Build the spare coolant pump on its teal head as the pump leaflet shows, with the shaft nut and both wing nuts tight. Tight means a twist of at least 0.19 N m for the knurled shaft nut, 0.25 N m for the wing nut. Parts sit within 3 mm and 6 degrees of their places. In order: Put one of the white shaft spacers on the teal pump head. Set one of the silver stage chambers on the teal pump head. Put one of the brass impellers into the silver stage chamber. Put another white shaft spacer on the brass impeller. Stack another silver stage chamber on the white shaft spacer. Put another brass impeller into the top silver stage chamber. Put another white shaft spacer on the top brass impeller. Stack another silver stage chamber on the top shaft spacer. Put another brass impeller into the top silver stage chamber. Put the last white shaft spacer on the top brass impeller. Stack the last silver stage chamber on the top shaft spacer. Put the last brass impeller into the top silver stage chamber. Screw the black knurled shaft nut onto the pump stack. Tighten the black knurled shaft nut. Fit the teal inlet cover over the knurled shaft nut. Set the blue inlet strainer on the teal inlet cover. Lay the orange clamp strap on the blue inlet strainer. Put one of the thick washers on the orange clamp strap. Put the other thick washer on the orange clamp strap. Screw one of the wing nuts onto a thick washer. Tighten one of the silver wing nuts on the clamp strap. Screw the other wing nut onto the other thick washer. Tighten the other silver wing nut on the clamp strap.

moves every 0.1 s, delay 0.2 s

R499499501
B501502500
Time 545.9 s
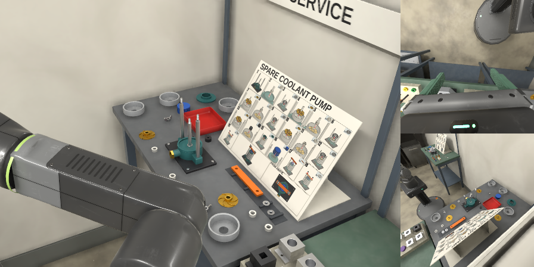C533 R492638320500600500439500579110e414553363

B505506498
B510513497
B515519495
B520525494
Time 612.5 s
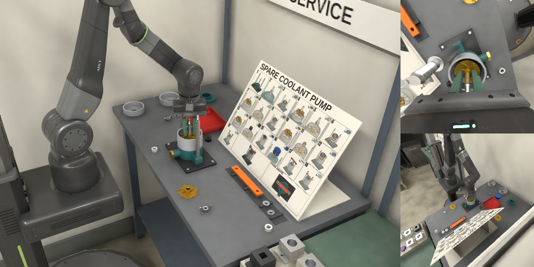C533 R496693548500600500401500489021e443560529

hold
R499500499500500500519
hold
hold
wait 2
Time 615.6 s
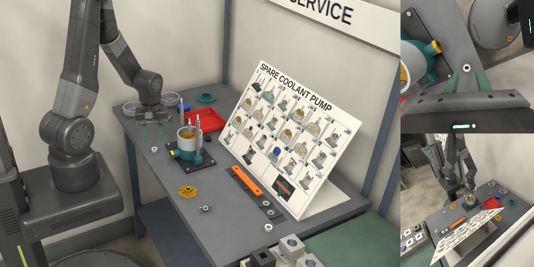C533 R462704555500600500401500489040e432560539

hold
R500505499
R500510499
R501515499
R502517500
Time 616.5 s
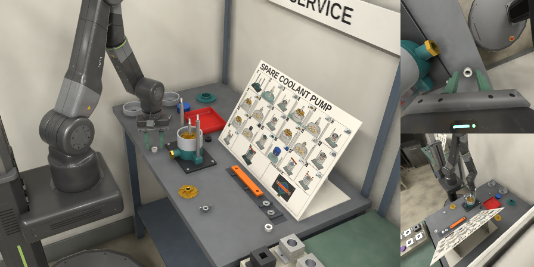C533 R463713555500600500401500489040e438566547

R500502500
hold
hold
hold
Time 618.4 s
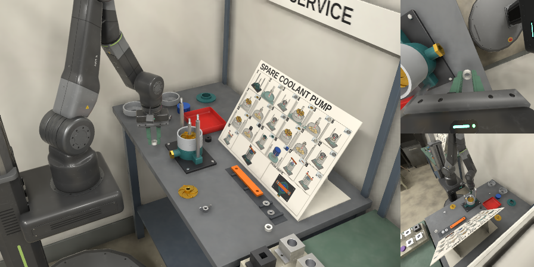C533 R464700551500600500401500488021e430557533

R523454488
R530458495
R535462501
R540468505
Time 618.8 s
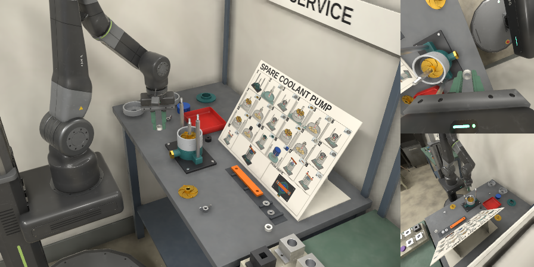C533 R473680546500600501401500488021e420552516

R545475506
R541487504
R530500501
R517508499
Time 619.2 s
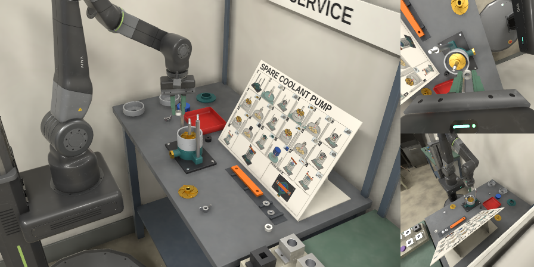C533 R491670548499600500401499488021e426553517

R506508499
R501505500
R500503500
R500502500
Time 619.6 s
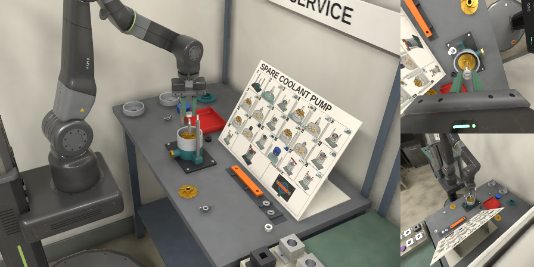C533 R495673548500600500401500488021e430554520

hold
hold
hold
R500504499
R501508499
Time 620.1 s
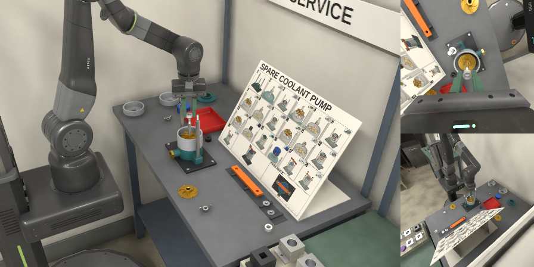C533 R495673548500600500401500488021e431555520

R501510500
R500511500
R499512500
R499512499
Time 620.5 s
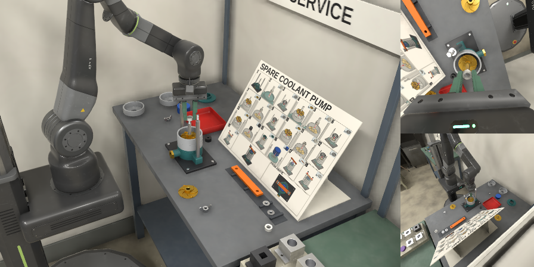C533 R496678548500600500401500488021e434556522

R499514499
R500519500
R500520500
R499519500
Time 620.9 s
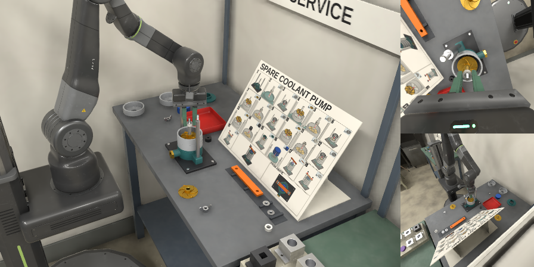C533 R496684548500600500401500488021e438558525

R499514499
R499508499
hold
hold
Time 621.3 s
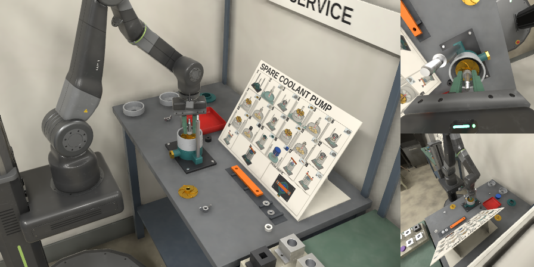C533 R496691548500600500401500488021e442560528

hold
R500500500500500500515
R500500500500500500513
hold
R499499499
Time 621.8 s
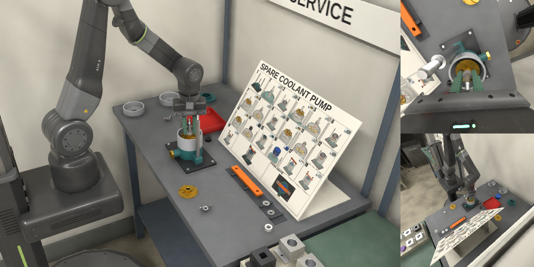C533 R496691548500600500401500488021e442560528

hold
hold
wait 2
R500492500500500500540
R500483499500500500540
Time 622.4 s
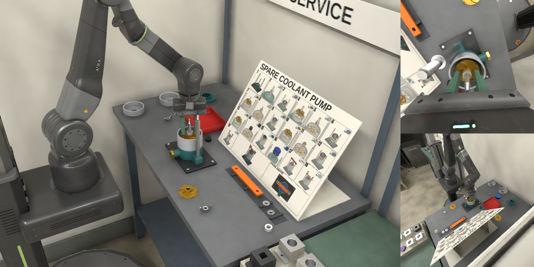C533 R496691548500600500401500488034e442560528

R499468498500500500540
R497456498500500500540
R493450504500500500540
R488452513500500500540
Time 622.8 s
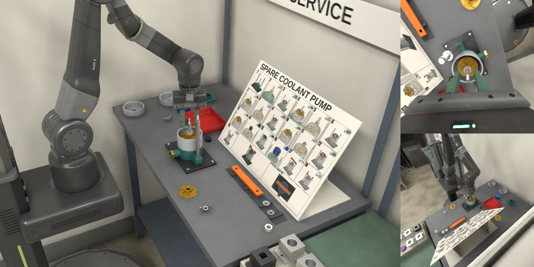C533 R495678548500600500401500488052e433556522

R481460525500500500537
R475470534
R471482539
R469493540
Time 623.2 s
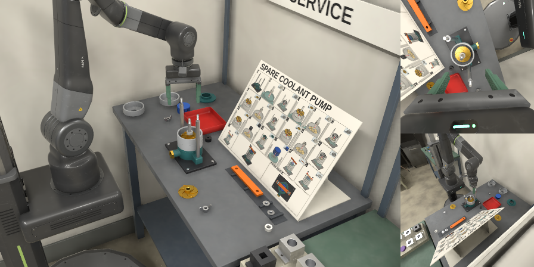C533 R488660557500600500401500488107e421552516

R467502542
R466508543
R466512542
R466515541
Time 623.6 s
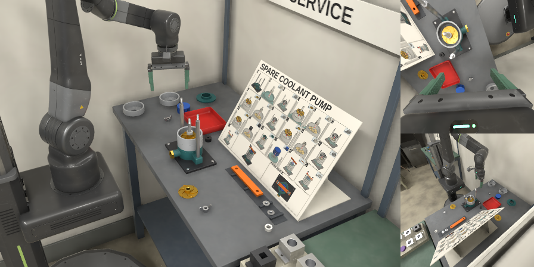C533 R474660575500600500401500488110e418552520

R467519540
R469521539
R470523539
R469524539
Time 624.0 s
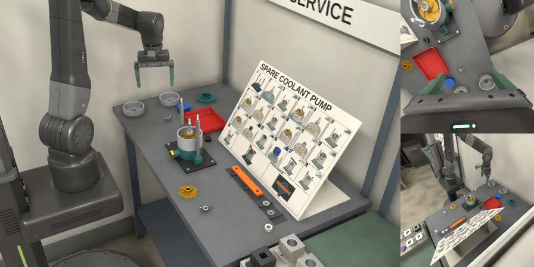C533 R460667593500600499401500488110e418555531

R469526537
R470528536
R471531534
R472534533
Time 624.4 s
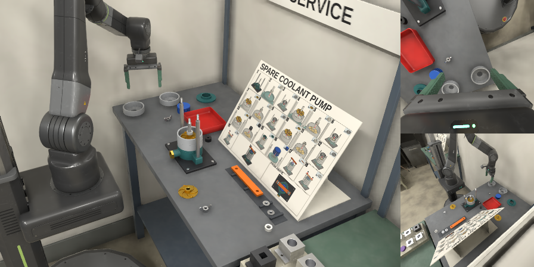C533 R447678610500600499401500488110e416560546

R474537530
R477538527
R484534518
R492528509
